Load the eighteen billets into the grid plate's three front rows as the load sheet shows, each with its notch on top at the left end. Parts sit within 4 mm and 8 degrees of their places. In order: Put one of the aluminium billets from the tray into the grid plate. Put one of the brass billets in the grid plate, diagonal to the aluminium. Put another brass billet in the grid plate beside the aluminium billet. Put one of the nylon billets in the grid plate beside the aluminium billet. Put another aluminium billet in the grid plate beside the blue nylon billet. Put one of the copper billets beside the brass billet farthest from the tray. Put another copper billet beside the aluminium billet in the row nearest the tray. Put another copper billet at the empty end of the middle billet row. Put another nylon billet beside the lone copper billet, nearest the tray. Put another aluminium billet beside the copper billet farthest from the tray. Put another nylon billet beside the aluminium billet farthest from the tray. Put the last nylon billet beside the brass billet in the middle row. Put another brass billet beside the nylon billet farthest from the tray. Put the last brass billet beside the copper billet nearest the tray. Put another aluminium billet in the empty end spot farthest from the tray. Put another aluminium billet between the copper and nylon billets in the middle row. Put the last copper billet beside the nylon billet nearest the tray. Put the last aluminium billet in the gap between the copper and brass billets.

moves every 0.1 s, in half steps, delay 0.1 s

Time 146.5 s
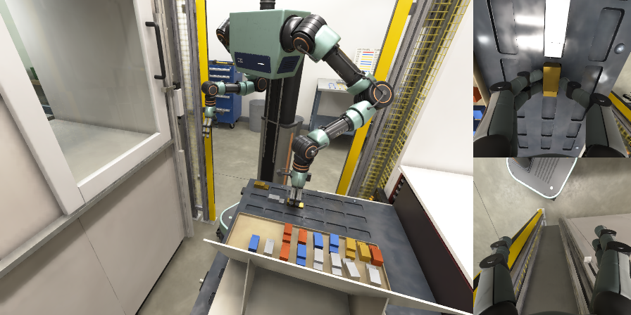C530 R466626540499600500467500406126t500425646i512574647m488574647e532569584 L559644415499600500528500596026t500519645i512477646m488476646e624549444

L498456501500498500500t500504500m500501500
L490466493502490499500m500501500
L479480478502478499500t500504500
L459490454500460500500t500503500m500499500
L442496434500442500500t500502500
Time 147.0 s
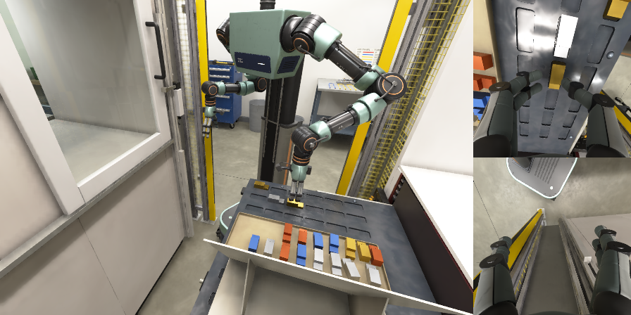C530 R466626540499600500467500406126t500425646i512574647m488574647e532569584 L555636409500600500510500599030t500524645i512477646m488477646e622546436

L429498420500430500500t500501500
L423498415499424498500t500501500
L419498410499418498500t500500501
L422498414497422500500
L421498412497420500500
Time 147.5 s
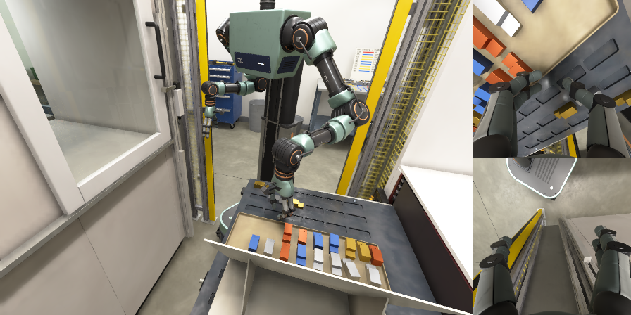C530 R466626540499600500467500406126t500425646i512574647m488574647e532569584 L534636386500600501442500582032t500525645i512477646m488476646e596568435

L421496412498420501500
L430496422497430500500
L440498432497440500500
L459502454497456500500
L478506474497474500500
